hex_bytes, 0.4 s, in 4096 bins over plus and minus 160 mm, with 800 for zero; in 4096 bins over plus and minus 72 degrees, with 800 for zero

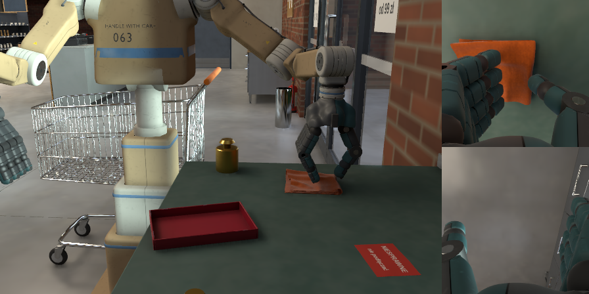R -578 323 963, 0 100 0, 100 0 -9, 156, tips 0 -96 181, 43 93 184, 14 93 184, -14 93 184, -43 93 184. L 264 354 1024, -1 100 0, 99 1 -10, 40, tips 0 34 180, 43 -32 184, 14 -32 184, -14 -32 184, -43 -32 184. Camera 401, 0 28 96, 100 1 0

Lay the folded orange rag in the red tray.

8008008008008008000008008008008008008008008008008008008008008008007F87EF8087F9803800B73800800800800800800800800800800800800800800800
